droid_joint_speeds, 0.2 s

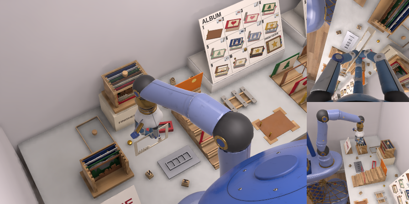R joints 9 6 14 109 -4 68 13, 429 15 267, -5 -4 -100, 99 -12 -4, 0, tips 0 -6 147, 7 6 145, -5 6 146. Torso joints 531. Base. Camera -142 461 1424, 47 -37 -80, -63 -78 0

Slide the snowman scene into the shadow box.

[-0.36, 0.33, 0.19, -0.38, -0.09, 0.08, 0.57, 1.00, 0.000, 0.000, 0.000, 0.000, 0.000, 0.000, 0.000, 0.000, 0.000, 0.000, 0.000, 0.000, 0.00]
